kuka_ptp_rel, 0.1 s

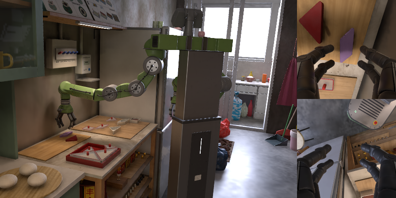R joints -12 -51 71 97 70 -159 -36, 326 -145 109, 0 0 -100, -46 89 0, 60, tips 18 -38 147, 18 37 147, -18 37 147, -18 -38 147. L joints 54 33 30 35 138 121 -45, 413 655 73, 0 -1 -100, 63 77 0, 52, tips 18 34 146, 18 -33 147, -18 -34 146, -18 34 147. Torso joints 700. Base. Camera -1296 929 616, 87 -45 -20, -45 -89 5

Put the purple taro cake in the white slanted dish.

R: GRIP(60.1)
L: PTP_REL {A1 -0.01, A2 0.04, A3 -1.41, A4 0.24, A5 0.98, A6 -2.07, A7 0.90}
L: GRIP(52.0)
